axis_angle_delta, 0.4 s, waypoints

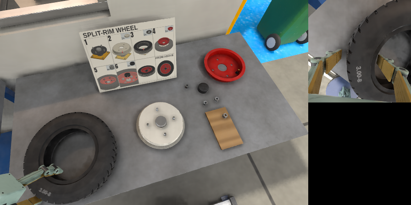R 649 320 846, 9 -21 -97, 41 -88 22, 118. Base. Camera 450 -39 1575, 35 -23 -91, -52 -85 1

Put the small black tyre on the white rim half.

position: 0.1 -0.2 -0.7; rotation: 0.44 -0.78 0.45 0.2
base: 0.0 0.0 0.0
